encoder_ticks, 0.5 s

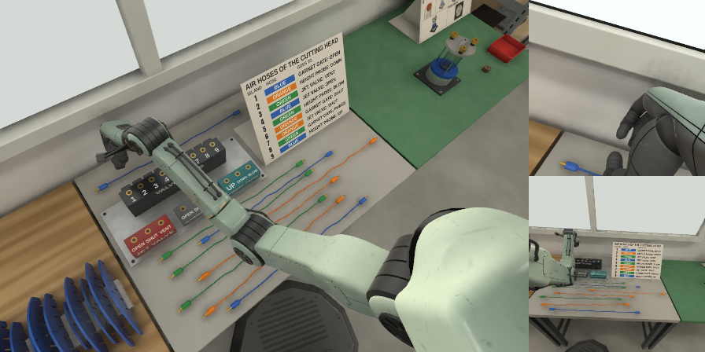R joints -33 33 84 3 -72 27, 669 449 146, -2 37 -93, 97 24 7, 11, tips 22 35 129, 24 78 131, 8 53 90, -13 48 80. Torso joints 676. Base. Camera 101 243 948, 42 -21 -88, -32 -95 7
1668,2426,3004,2087,1232,2350,11,22,35,129,24,78,131,8,53,90,-13,48,80,676,0,0,2048

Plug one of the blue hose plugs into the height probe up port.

1633,2476,2762,2121,1394,2367,11,22,35,129,24,78,130,8,53,90,-13,48,80,676,0,0,2048
